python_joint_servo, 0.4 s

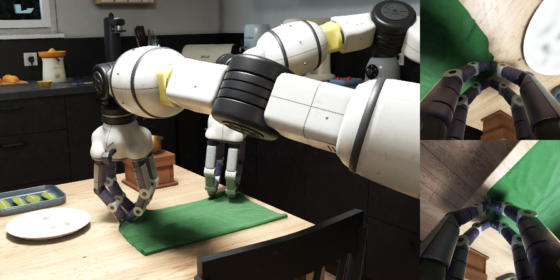R joints 119 7 -125 68 -55 70 119, 858 -64 778, 9 3 -100, -33 94 0, 0, tips 30 -11 235, 29 13 235, -29 9 236, -29 -9 236. L joints 106 8 -117 35 -56 83 42, 986 194 780, 5 -12 -99, 94 33 0, 0, tips 29 10 236, 29 -13 236, -29 -11 236, -29 11 237. Torso joints 387. Camera 131 1174 1232, 51 -83 -21, -85 -52 -2
right.servo_j([2.070, 0.129, -2.177, 1.186, -0.968, 1.222, 2.074])
right.gripper.move(0.000)
right.move_thumb(0.030, -0.011, 0.235)
right.move_index(0.029, 0.013, 0.235)
right.move_middle(-0.029, 0.009, 0.236)
right.move_ring(-0.029, -0.009, 0.236)
left.servo_j([1.853, 0.140, -2.036, 0.619, -0.986, 1.442, 0.738])
left.gripper.move(0.000)
left.move_thumb(0.029, 0.010, 0.236)
left.move_index(0.029, -0.013, 0.236)
left.move_middle(-0.029, -0.011, 0.236)
left.move_ring(-0.029, 0.011, 0.237)
torso.move(0.387)

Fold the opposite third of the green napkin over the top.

right.servo_j([2.069, 0.132, -2.178, 1.194, -0.971, 1.210, 2.079])
right.move_thumb(0.030, 0.015, 0.223)
right.move_index(0.029, -0.023, 0.217)
right.move_middle(-0.029, -0.026, 0.216)
right.move_ring(-0.029, 0.027, 0.216)
left.servo_j([1.848, 0.144, -2.034, 0.623, -0.983, 1.437, 0.737])
left.gripper.move(0.001)
left.move_thumb(0.029, -0.013, 0.223)
left.move_index(0.029, 0.021, 0.217)
left.move_middle(-0.029, 0.027, 0.216)
left.move_ring(-0.029, -0.027, 0.216)
